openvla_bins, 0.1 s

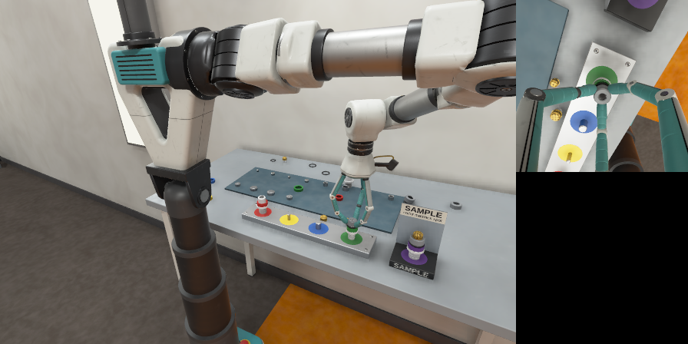R 262 134 803, 5 91 41, -65 34 -68, 19, tips 0 -15 199, 14 8 199, -14 8 199. Base. Camera 561, -8 -90 -42

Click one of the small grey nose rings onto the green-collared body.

128 129 128 128 128 128 5 128 128 128 128 128 128 128 128 128 128 128 128
